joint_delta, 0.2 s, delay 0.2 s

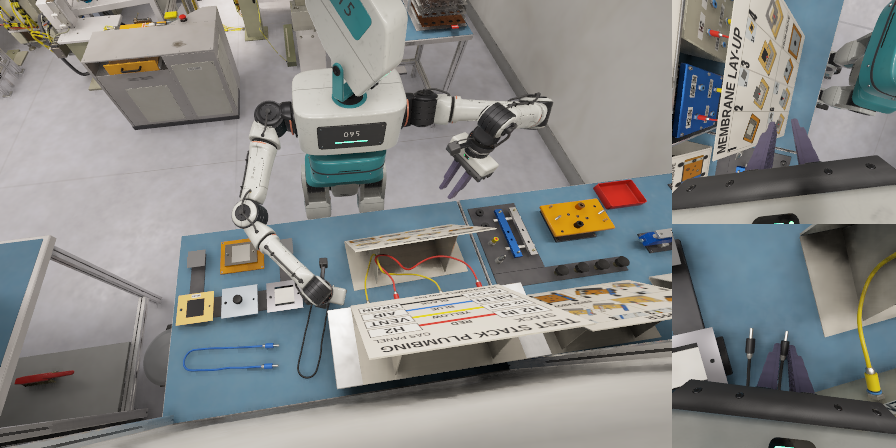R joints 71 18 -75 61 83 -93 -120, 526 -104 15, -19 13 -97, 33 94 6, 14. L joints 113 72 -76 124 120 -107 -5, 317 275 297, 5 -12 -99, -91 -41 0, 28. Torso joints 364. Base. Camera 795 -100 1060, -46 3 -89, 9 100 -1

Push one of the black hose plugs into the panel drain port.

R486558511633507486572486 B500500500
